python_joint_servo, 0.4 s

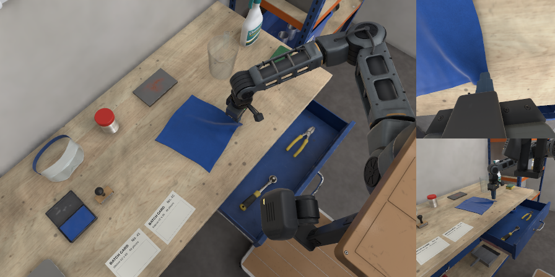R joints 57 86 -110 114 78 -74 55, 760 -45 192, 0 -1 -100, 8 -100 1, 0. Torso joints 429. Camera 504 422 1179, 26 -31 -91, -75 -66 1
arm.servo_j([0.999, 1.507, -1.912, 1.998, 1.360, -1.298, 0.960])
arm.gripper.move(0.000)
torso.move(0.429)

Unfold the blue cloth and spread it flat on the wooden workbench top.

arm.servo_j([1.001, 1.470, -1.950, 1.966, 1.315, -1.271, 0.945])
torso.move(0.433)
